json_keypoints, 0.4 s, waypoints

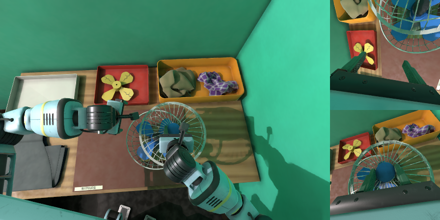R 569 -69 1051, 65 25 -71, 35 -93 0, 50. L 551 145 1035, 36 3 -93, -92 -15 -36, 100. Base. Camera 375 -83 1729, 35 10 -93, 34 -94 3
{"right": {"points": [490.6, -98.8, 1136.5, 556.6, -36.2, 1050.8, 581.4, -101.4, 1050.7]}, "left": {"points": [508.2, 141.2, 1147.2, 496.2, 135.7, 1013.7, 606.7, 153.4, 1057.0]}, "base": [0.0, 0.0, 0.000]}

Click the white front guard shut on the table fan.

{"right": {"points": [463.4, -47.9, 1119.4, 524.3, 16.8, 1033.5, 551.4, -35.6, 1033.5]}, "left": {"points": [492.6, 218.1, 1154.7, 529.8, 174.8, 1033.2, 584.4, 273.5, 1074.0]}}
